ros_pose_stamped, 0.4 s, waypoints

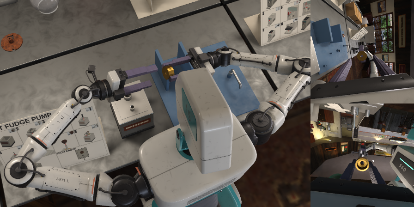R 385 -77 357, -1 97 26, -100 -1 0, 49. L 385 -4 378, 1 -97 -26, 1 -26 97, 85. Base. Camera -189 240 1460, 39 -18 -90, -42 -91 -1
right_pose: {position: {x: 0.3845, y: -0.0774, z: 0.3569}, orientation: {x: -0.433, y: 0.429, z: 0.564, w: 0.557}}
right_gripper: {position: 0.0491}
left_pose: {position: {x: 0.3854, y: -0.0038, z: 0.3777}, orientation: {x: 0.794, y: 0.008, z: 0.001, w: 0.608}}
left_gripper: {position: 0.0848}
base: {forward: 0.0000, left: 0.0000, turn_left: 0.000}

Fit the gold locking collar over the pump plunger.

right_pose: {position: {x: 0.3845, y: -0.0776, z: 0.3570}, orientation: {x: -0.434, y: 0.429, z: 0.564, w: 0.557}}
right_gripper: {position: 0.0392}
left_pose: {position: {x: 0.3827, y: -0.0706, z: 0.3574}, orientation: {x: 0.794, y: 0.009, z: 0.001, w: 0.607}}
base: {forward: 0.0001, left: 0.0000, turn_left: 0.000}
